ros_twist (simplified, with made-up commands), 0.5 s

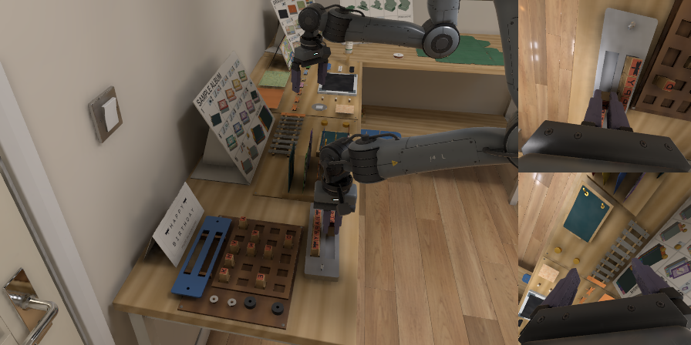R 340 -272 210, 0 0 -100, 71 71 0, 94. L 225 209 46, 0 0 -100, 100 4 0, 15. Base. Camera 238 953 735, 18 -79 -58, -98 -20 -2

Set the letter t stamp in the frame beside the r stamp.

right_twist: {linear: {x: 0.000, y: 0.000, z: 0.000}, angular: {x: 0.00, y: 0.00, z: 0.00}}
right_gripper: {position: 0.094}
left_twist: {linear: {x: -0.003, y: -0.002, z: -0.011}, angular: {x: 0.00, y: 0.00, z: 0.02}}
left_gripper: {position: 0.000}
cmd_vel: {linear: {x: 0.000, y: 0.000}, angular: {z: 0.000}}
